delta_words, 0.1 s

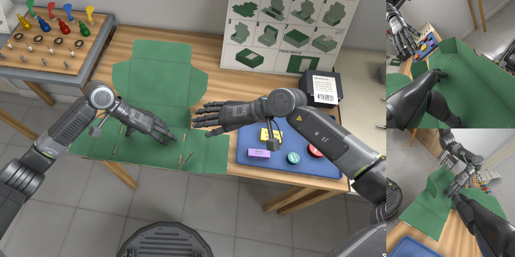R 92 642 325, -7 99 10, -98 -9 16, 27, tips 56 104 74, 27 144 97, 4 148 108, -18 144 97, -40 123 85. L -173 719 337, -5 100 -3, -98 -4 19, 96, tips 14 16 122, 21 -120 117, 5 -151 105, -15 -122 116, -32 -111 98. Base. Camera 1528, -1 89 46, 100 1 0

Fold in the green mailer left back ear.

R away 1 open 1t500500500i500500500m500505494r500500500l499500499 L left 2 down 7 tipleft 1t501496502i499503501m500500500r499502501l500500500 B500500500
